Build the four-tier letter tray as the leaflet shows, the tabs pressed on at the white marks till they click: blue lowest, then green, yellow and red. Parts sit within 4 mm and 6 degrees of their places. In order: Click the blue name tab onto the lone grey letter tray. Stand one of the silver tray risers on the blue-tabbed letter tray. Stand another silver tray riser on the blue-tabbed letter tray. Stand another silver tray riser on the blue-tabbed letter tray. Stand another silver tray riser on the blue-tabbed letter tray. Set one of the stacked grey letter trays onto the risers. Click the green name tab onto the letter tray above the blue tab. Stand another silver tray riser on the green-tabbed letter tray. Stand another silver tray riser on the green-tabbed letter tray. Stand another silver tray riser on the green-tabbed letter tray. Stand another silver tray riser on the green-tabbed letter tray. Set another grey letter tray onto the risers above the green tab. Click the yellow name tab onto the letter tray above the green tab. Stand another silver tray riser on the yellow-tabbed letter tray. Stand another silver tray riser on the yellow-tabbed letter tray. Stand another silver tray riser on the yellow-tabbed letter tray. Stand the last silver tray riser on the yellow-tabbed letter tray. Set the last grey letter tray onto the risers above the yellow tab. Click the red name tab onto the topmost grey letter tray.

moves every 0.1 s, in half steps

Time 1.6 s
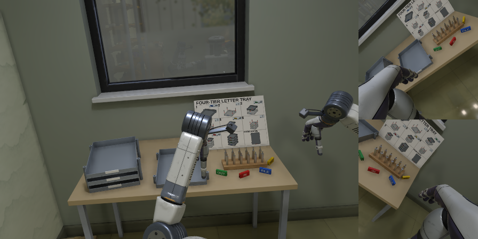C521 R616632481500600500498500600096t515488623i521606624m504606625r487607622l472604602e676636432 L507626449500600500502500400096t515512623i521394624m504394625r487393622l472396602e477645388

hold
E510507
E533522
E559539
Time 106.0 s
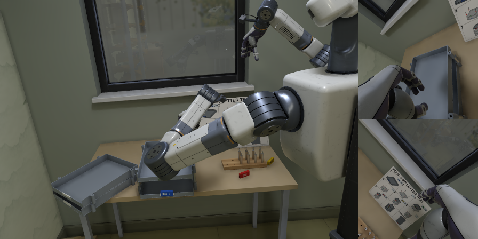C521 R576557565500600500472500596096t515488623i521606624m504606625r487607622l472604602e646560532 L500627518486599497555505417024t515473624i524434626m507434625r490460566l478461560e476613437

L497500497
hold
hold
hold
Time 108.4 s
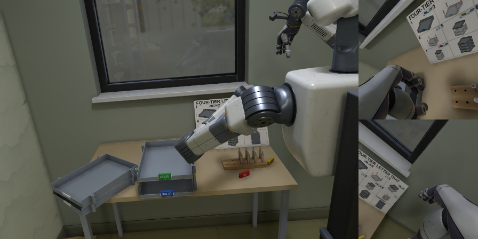C521 R615557568500600500498500600096t515488623i521606624m504606625r487607622l472604602e675560518 L545640547491600500554505416024t515473624i524434626m507434625r490460566l478461560e499623477

L575590521505464493500
L574590520506466495500e583546517
L569592519506468495500e578540511
L561590518506472495500e571534503
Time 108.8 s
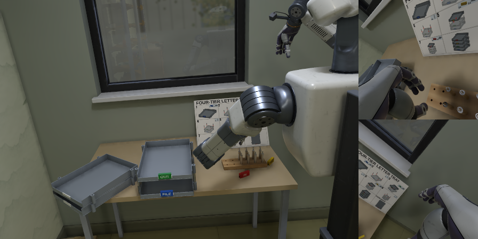C521 R615557568500600500498500600096t515488623i521606624m504606625r487607622l472604602e675560518 L559659551495600502572505431024t515473624i524434626m507434625r490460566l478461560e516632481

L542578513503480495500
L523560506503490500500
L508532503503496500500
hold
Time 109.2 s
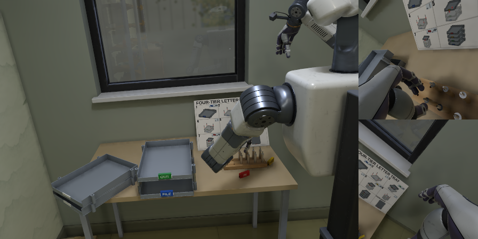C521 R615557568500600500498500600096t515488623i521606624m504606625r487607622l472604602e675560518 L564669552496600503577505437024t515473624i524434626m507434625r490460566l478461560e524637480

L500500500
hold
hold
L498520499
L498542499t500496500i500506500m500505500
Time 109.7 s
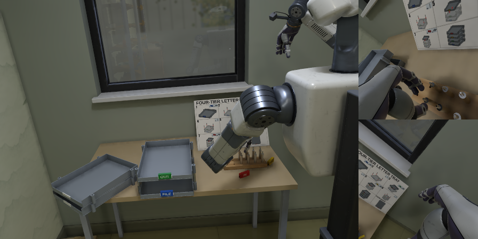C521 R615557568500600500498500600096t515488623i521606624m504606625r487607622l472604602e675560518 L564670552496600504577505437024t515473624i524434626m507434625r490460566l478461560e524637479

L498552499
L500546500t500496500i500506500m500505500
L500528500t500496500i500506500m500505500
Lt500496500i500506500m500505500
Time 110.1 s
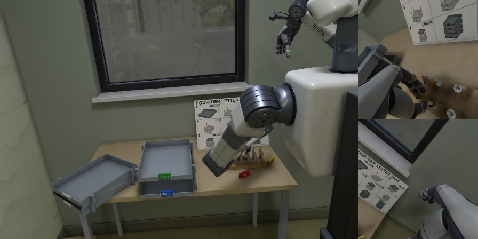C521 R615557568500600500498500600096t515488623i521606624m504606625r487607622l472604602e675560518 L564679552496600503577505437012t515468624i524441626m507440625r490460566l478461560e525639477

Lt500496500i500507499m500505500
Lt500496500i500506499m500505500
Lt500497499i499502499m500501499
Lt501492497i498502499m499503498r500500498l501500498
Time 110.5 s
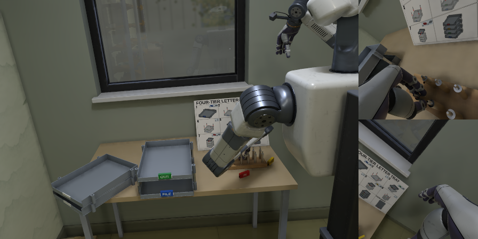C521 R615557568500600500498500600096t515488623i521606624m504606625r487607622l472604602e675560518 L564679552496600503577505437006t515466625i525447626m507444626r490460566l478461560e525639477

Lt501487495i498504498m499505497r500500497
Li499505498r500500497l501500497
Li499507498m500506497r500500497
L500486500m500507497r500500497l500500498
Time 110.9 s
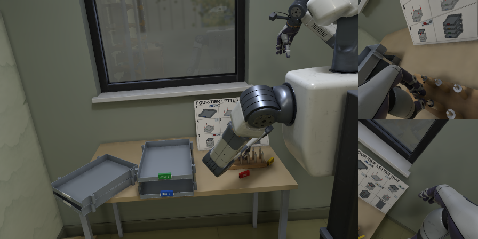C521 R615557568500600500498500600096t515488623i521606624m504606625r487607622l472604602e675560518 L564679552496600503577505437004t515463623i524446625m506443625r490460562l479461557e525639477

L500460500r500500497l500500498e492488514
L492430501i498505498r500500497l500500498
L478406504
L458402507497500500500r500499497l500499498
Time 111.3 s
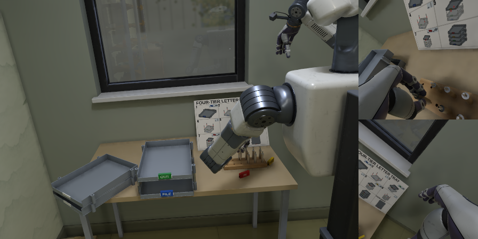C521 R615557568500600500498500600096t515488623i521606624m504606625r487607622l472604602e675560518 L563670552496600504577505437003t515464623i524447625m506444625r490460559l479460554e522636480

L436408511
L418426513e441464505
L402440514r500499499l500499498e430464495
L394454516
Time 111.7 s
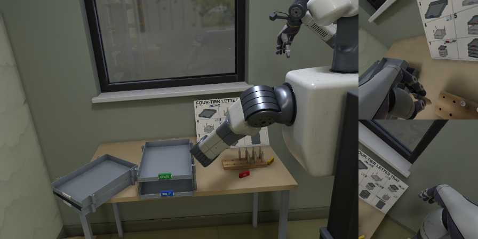C521 R615557568500600500498500600096t515488623i521606624m504606625r487607622l472604602e675560518 L549652554496600503577505437004t515464623i523447625m506444625r490459557l478459553e511629481

L392466514
L389474515t500490497r499499499
L386482515
L385484517500500503500e440466467
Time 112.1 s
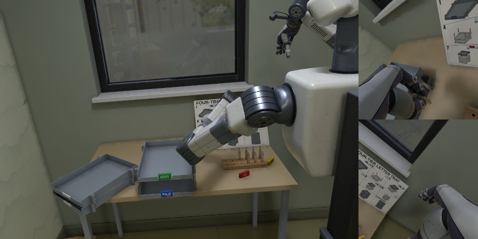C521 R615557568500600500498500600096t515488623i521606624m504606625r487607622l472604602e675560518 L527646557496600502577505436004t515464624i523447625m506444625r490458556l478459551e499624476

L385486517e443464470
L386486515e449464469
L386488515
L386486515
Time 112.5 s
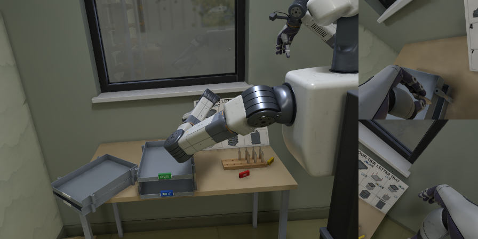C521 R615557568500600500498500600096t515488623i521606624m504606625r487607622l472604602e675560518 L501643561495600502577505436004t515464624i523447625m506444625r490458556l478459551e489617470

L386486515502502501500
L386486515
L386488515
L386486515
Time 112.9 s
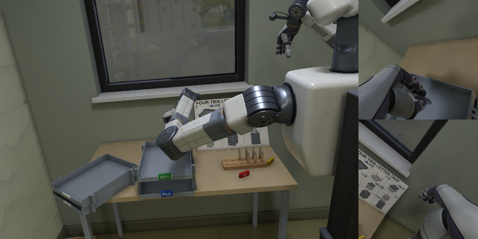C521 R615557568500600500498500600096t515488623i521606624m504606625r487607622l472604602e675560518 L478640564495600502576505436004t515464624i523447625m506444625r490458556l478459551e483611466

L386486515
L386486515500500503500
L388490517
L390500518e496474519
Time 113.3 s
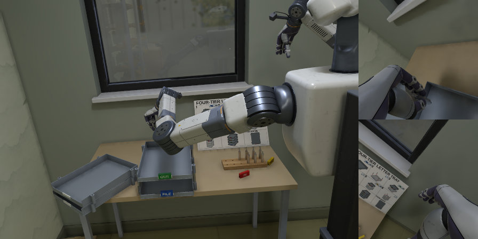C521 R615557568500600500498500600096t515488623i521606624m504606625r487607622l472604602e675560518 L455638567494600502576506436004t515464624i523447625m506444625r490458556l478459551e481606468

L396522515
L417540510
L454550507
L485540504
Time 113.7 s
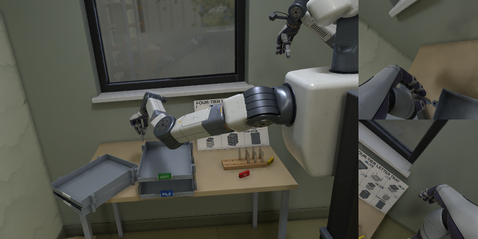C521 R615557568500600500498500600096t515488623i521606624m504606625r487607622l472604602e675560518 L438644569495600502576506436004t515464624i523447625m506444625r490458556l478459551e482604472

L497522500
hold
hold
hold
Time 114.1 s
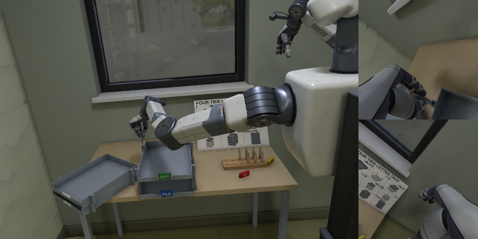C521 R615557568500600500498500600096t515488623i521606624m504606625r487607622l472604602e675560518 L438647569494600503576506436004t515464624i523447625m506444625r490458556l478459551e483605472

Lt499490497r500499500
L502502501503500500500
L503502500506500499500
L501506498506500499500
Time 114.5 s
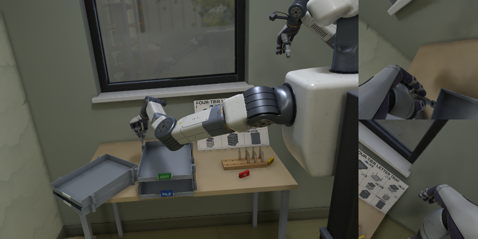C521 R615557568500600500498500600096t515488623i521606624m504606625r487607622l472604602e675560518 L438647569494600504576507436004t514464624i523447625m506444625r490457556l478459551e483605471

L500510497
L500512500
L500508500
L500506500
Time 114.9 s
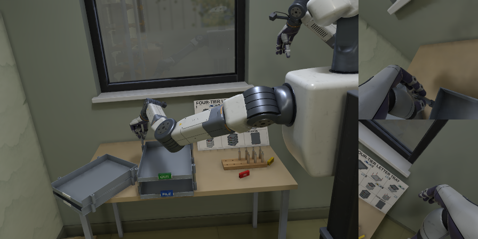C521 R615557568500600500498500600096t515488623i521606624m504606625r487607622l472604602e675560518 L438649569494600506576508436004t514464624i523447625m506444625r490457556l478459551e483606471

L500502500
L500502500
L500506500
L500510500
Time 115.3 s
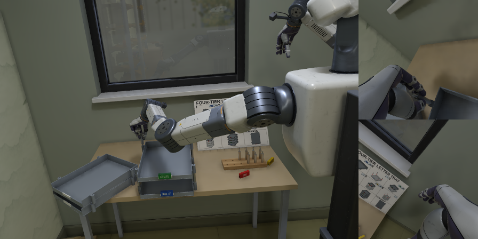C521 R615557568500600500498500600096t515488623i521606624m504606625r487607622l472604602e675560518 L438649569494600506576508436004t514464624i523447625m506444625r490457556l478459551e483606471

L500512500
L500512500
L500512500
hold
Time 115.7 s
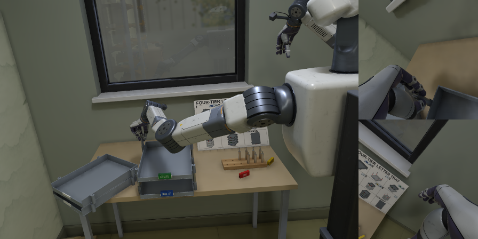C521 R615557568500600500498500600096t515488623i521606624m504606625r487607622l472604602e675560518 L438652569494600506576508436004t514464624i523447625m506444625r490457556l478459551e483607471

Li499504499
hold
hold
Lt500493498i500503499m500505498
L500504500500502500500t500498500i500501500m500501500
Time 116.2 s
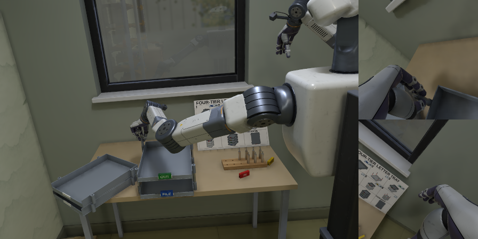C521 R615557568500600500498500600096t515488623i521606624m504606625r487607622l472604602e675560518 L438652569494600506576508436004t515464624i524447626m506444625r490457556l478459551e483607471

Lt500502500i500498500m500498500
L500504500500500500500t500504500i499495500m500496500
Lt500507500i500492500m500493500r500500501l500500501
L500496500t500509500i500487499m500492500r500502503l500500503
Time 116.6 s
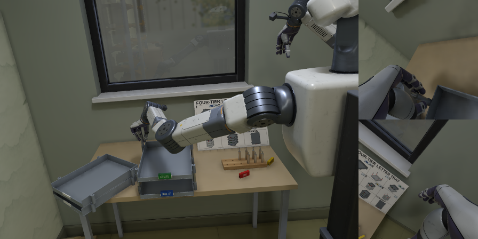C521 R615557568500600500498500600096t515488623i521606624m504606625r487607622l472604602e675560518 L438652569494600506576508435013t514468624i523442626m506439625r490457556l478459551e483607471

L503470500t500504500i500491500r500503504l500501503
L510444500i500496500m500498500r500503504l501502505
L538430498r500501506l501501503
L569434495l500500503
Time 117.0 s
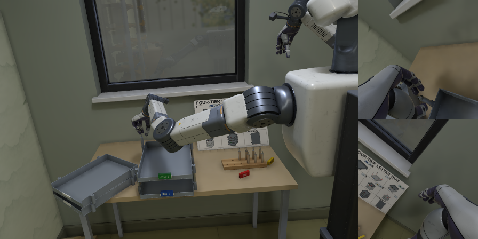C521 R615557568500600500498500600096t515488623i521606624m504606625r487607622l472604602e675560518 L443642569494600506576508436023t514473624i524434626m506434625r490460563l478460556e482606469

L595458493498500499500l500500502
L609484494r500500502
L615510493l501500501e506518492
L617522494l501500501
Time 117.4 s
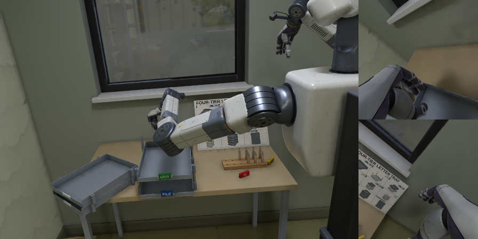C521 R615557568500600500498500600096t515488623i521606624m504606625r487607622l472604602e675560518 L464639568494600506576508436023t514473624i524434626m506434625r490460566l478460558e481608467

L615528493
L615528493l500501501
L615528493497500498500
L614528495
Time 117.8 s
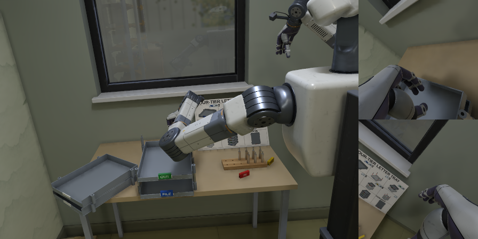C521 R615557568500600500498500600096t515488623i521606624m504606625r487607622l472604602e675560518 L488645566495600505576507436023t514473624i524434626m506434625r490460566l478461559e486614468

L612528493
L612528493e540532523
L612528493498498499500e543530525
L614528495e548530529
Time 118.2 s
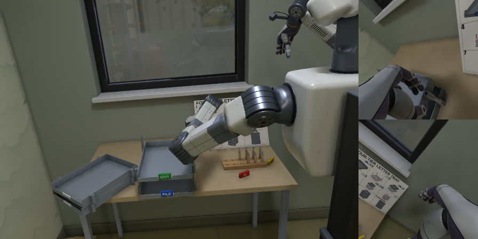C521 R615557568500600500498500600096t515488623i521606624m504606625r487607622l472604602e675560518 L510650565495600504577506436023t514473624i524434626m506434625r490460566l478461560e494621473

L615528493
L615528493
L614526495
L615528493
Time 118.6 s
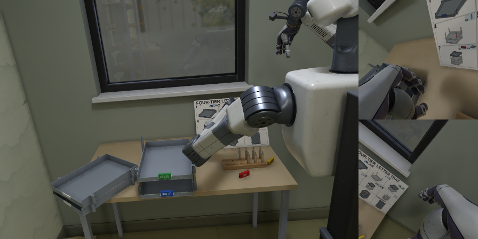C521 R615557568500600500498500600096t515488623i521606624m504606625r487607622l472604602e675560518 L534656564495600504577506436023t514473624i524434626m506434625r490460566l478461560e506628479

L615528493498500499500e568522528
L613530492
L607532494
L601540493
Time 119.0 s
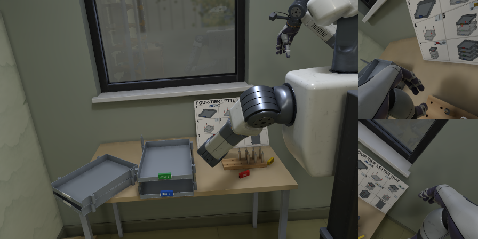C521 R615557568500600500498500600096t515488623i521606624m504606625r487607622l472604602e675560518 L556662562496600503577505436023t514473624i524434626m506434625r490460566l478461560e521632484

L571544496
L539546496
L513530499
hold
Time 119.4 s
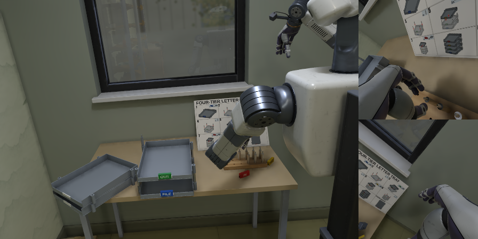C521 R615557568500600500498500600096t515488623i521606624m504606625r487607622l472604602e675560518 L564669562496600503577505436023t514473624i524434626m506434625r490460566l478461560e528635484

hold
hold
hold
L500522500498500499500
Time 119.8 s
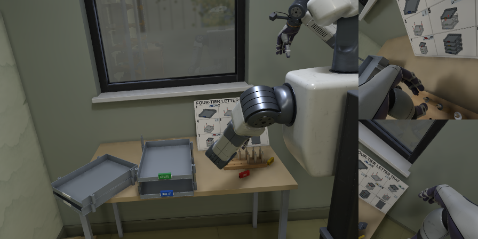C521 R615557568500600500498500600096t515488623i521606624m504606625r487607622l472604602e675560518 L564669562496600503577505436023t514473624i524434626m506434625r490460566l478461560e528635484

L500542503t501496501i500506500m500505500
L500552503e503506492
L502542501t500495500i500506500m500505500
L500526500501498498500t500494500i500506500m500505500
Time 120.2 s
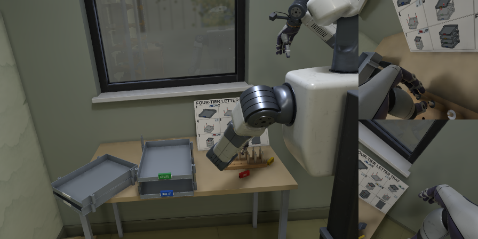C521 R615557568500600500498500600096t515488623i521606624m504606625r487607622l472604602e675560518 L564679562496600502577504436013t515468625i524441626m506440626r490460566l478461560e529636483

Lt500494500i500506500m500505500
Lt500495500i500506500m500506500
L498500499t500498499i500503499m500501499
Lt501493497i499503498m500503498r500499499l501500499
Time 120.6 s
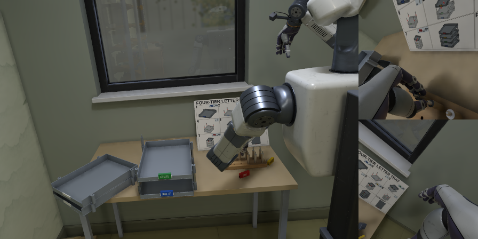C521 R615557568500600500498500600096t515488623i521606624m504606625r487607622l472604602e675560518 L564679562497600503577504437006t515466625i524446626m506443626r490460566l478461560e529637482

Lt501488496i499504498m500505497r500500497l501500497
Lt501486495i499505498m499506497
Lm499507497r500500497l501500497
Lt501488496r500500497l501499497
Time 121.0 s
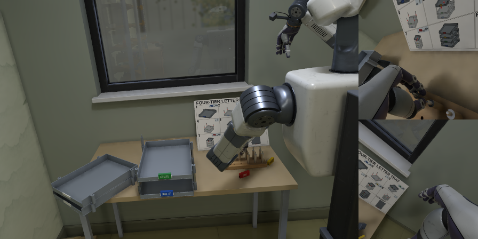C521 R615557568500600500498500600096t515488623i521606624m504606625r487607622l472604602e675560518 L564679562497600503577504437003t516463624i524446625m506443625r490460563l479461556e529637482

L500486500i498505498r500500497
L500460500r500500497l500500498
L490432490500498500500r500499497l500500498
L472416470500492500500
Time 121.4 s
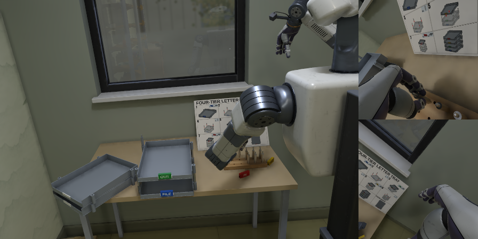C521 R615557568500600500498500600096t515488623i521606624m504606625r487607622l472604602e675560518 L562670561497600503578504438003t516463624i523446625m506443625r490460559l479460553e528636483

L458424458499488502500
L452444454499488502500t500489496r500499498l500499499e458494487
L454464458500488500500e466504479
L457470460500488500500e526548445
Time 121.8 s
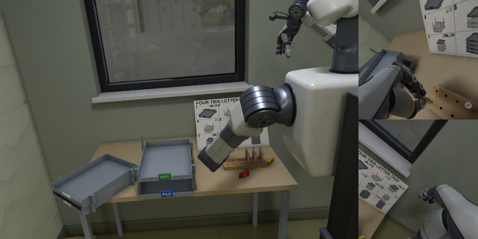C521 R615557568500600500498500600096t515488623i521606624m504606625r487607622l472604602e675561518 L553659552497600504583505445003t515462624i523446625m506443625r490459557l479459552e521635480

L448472456500486500500m500508496r499499499l500499499e586580416
L438476446499484502500e598576413
L424474441498482503500e577552429
L414470442498480503500e561534445
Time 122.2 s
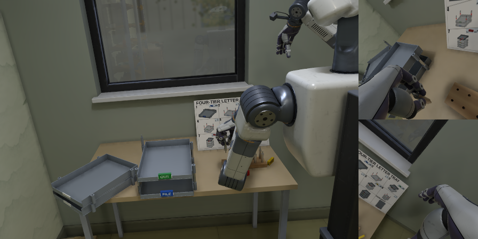C521 R615557568500600500498500600096t515488623i521606624m504606625r487607622l472604602e675560518 L543654543497600503588504452003t515463624i523446625m506443625r490458556l478458551e536649465

L404468442499478502500e547522457
L403466444500478503500e533514470
L400464447499478504500e522508483
L400464451498478503500e510502497
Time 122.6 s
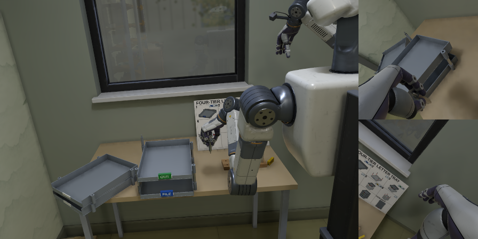C521 R615557568500600500498500600096t515488623i521606624m504606625r487607622l472604602e675560518 L523647532496600502594505466003t515463624i523446625m506443625r490458556l478458551e544652458

L397466455499478502500e498498506
L397466459499480502500t499489497m500507497r500499499e489496512
L394466462499480502500e479492519
L394466467499480502500e468488524
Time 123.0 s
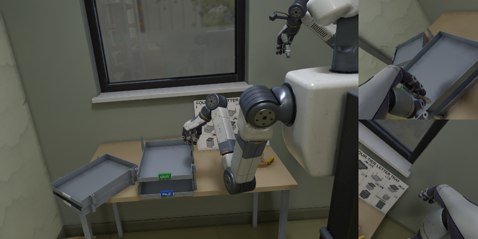C521 R615557568500600500498500600096t515488623i521606624m504606625r487607622l472604602e675560518 L500639522496600501598505482003t515463624i523446625m506443625r490457556l478458551e542651460

L391466470500480503500e457484526
L392468473500480503500
L390470476499480502500
L387472479499480502500e453474533
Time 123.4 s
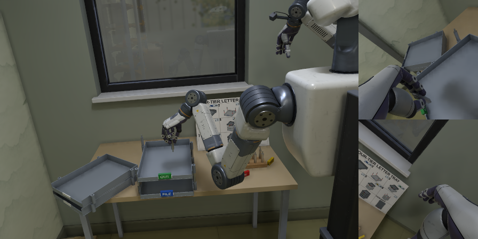C521 R615557568500600500498500600096t515488623i521606624m504606625r487607622l472604602e675560518 L477633516495600500600505495003t515463624i523446625m506443625r490457556l478458551e532647466

L388476482499482502500e475472543
L387484484499482502500e486468551
L387498487499482502500e485468548
L386512491500482503500e486468544
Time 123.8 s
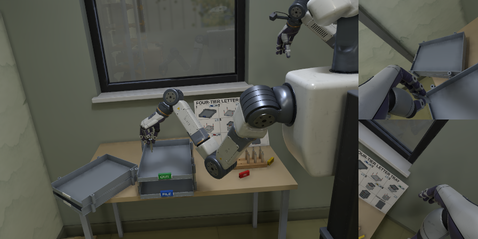C521 R615557568500600500498500600096t515488623i521606624m504606625r487607622l472604602e675560518 L454630513495600499600505508003t515463624i523446625m506443625r490457556l478458551e527641475

L397536494500484503500e484478523
L410562496500486503500
L439574496500490503500
L470568498
